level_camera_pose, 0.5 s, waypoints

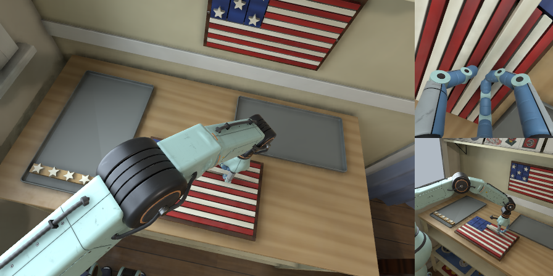R 146 766 280, -14 99 -5, 20 8 98, 10, tips 0 -19 146, 6 8 142, -6 7 142. Base. Camera 1647, 9 88 46, 99 -10 0
R537692320486599495520508598010t500500500i500500500m500500500 B500500500

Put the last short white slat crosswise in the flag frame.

R537692320486599495520507598000t500515493i492491494m509491494
